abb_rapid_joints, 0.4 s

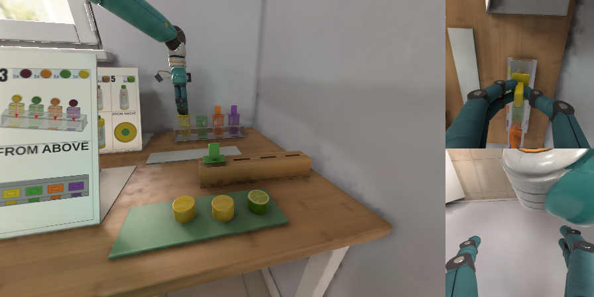R joints 160 -4 49 136 22 103 -7, 132 -309 431, 20 -9 -97, 44 90 1, 126, tips 0 -75 146, 12 74 147, -12 74 147. L joints 107 107 -108 75 -64 73 47, 404 634 116, -1 -5 -100, 44 90 -6, 6, tips 0 11 144, 12 -12 145, -12 -12 145. Torso joints 413. Base. Head 52 24. Camera 158 73 217, 57 72 -41, 78 -62 0
T_ROB_R: MoveAbsJ [160.3,-4.1,48.6,135.5,22.3,102.5,-6.7], vmax, fine, tool0;
T_ROB_R: g_MoveTo 126.1;
T_ROB_R: Set_thumb [0.0,-74.9,145.6];
T_ROB_R: Set_index [11.5,73.7,146.7];
T_ROB_R: Set_middle [-11.5,73.7,146.7];
T_ROB_L: MoveAbsJ [107.2,107.4,-108.2,75.2,-64.3,73.1,47.3], vmax, fine, tool0;
T_ROB_L: g_MoveTo 6.1;
T_ROB_L: Set_thumb [0.0,11.2,143.5];
T_ROB_L: Set_index [11.5,-11.6,145.5];
T_ROB_L: Set_middle [-11.5,-12.2,145.3];
Set_torso [413.2];
Set_base [0.0,0.0,0.0];
Set_head [51.6,24.0];

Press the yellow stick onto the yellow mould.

T_ROB_R: Set_index [11.5,73.6,146.8];
T_ROB_R: Set_middle [-11.5,73.6,146.8];
T_ROB_L: MoveAbsJ [106.9,107.4,-108.3,75.3,-64.2,72.8,47.3], vmax, fine, tool0;
T_ROB_L: g_MoveTo 0.0;
T_ROB_L: Set_thumb [0.0,-6.6,134.7];
T_ROB_L: Set_index [11.5,3.8,138.3];
T_ROB_L: Set_middle [-11.5,3.0,139.0];
Set_base [0.0,-0.1,0.0];
